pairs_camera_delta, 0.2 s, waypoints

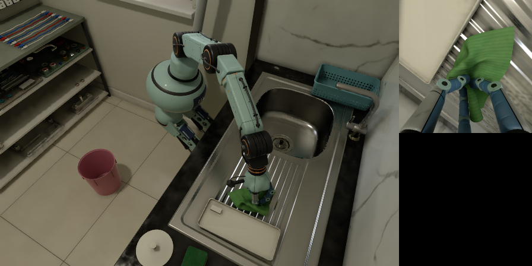R 202 242 921, 12 83 55, 33 -56 76, 7, tips 0 1 145, -3 17 143, -17 5 141. Base. Camera 1714, -1 -64 -77

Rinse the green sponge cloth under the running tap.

position x=+22 y=+6 z=+6 rotation rx=-0.5 ry=+0.2 rz=+0.1 grip=+7 thumb thumb_x=+0 thumb_y=+21 thumb_z=-15 index index_x=-16 index_y=-28 index_z=-19 middle middle_x=+18 middle_y=-6 middle_z=-9 | base forward=+0 left=+0 turn_left=+0.0
